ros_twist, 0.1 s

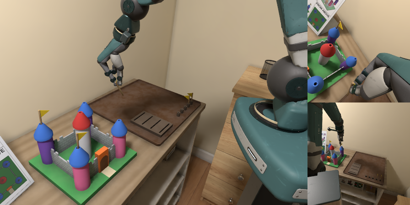R 503 -160 260, -28 4 -96, 92 -27 -28, 0, tips 15 38 125, 17 51 125, 7 44 70. Base. Camera 402 454 557, -4 -86 -51, -100 -1 9

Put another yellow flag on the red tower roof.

twist: {linear: {x: 0.169, y: 0.161, z: 0.042}, angular: {x: 0.47, y: -0.81, z: -0.89}}
gripper: {position: 0.000}
thumb: {thumb_x: 0.000, thumb_y: 0.000, thumb_z: 0.000}
index: {index_x: 0.000, index_y: 0.000, index_z: 0.000}
middle: {middle_x: 0.000, middle_y: 0.000, middle_z: 0.000}
cmd_vel: {linear: {x: 0.000, y: 0.000}, angular: {z: 0.00}}
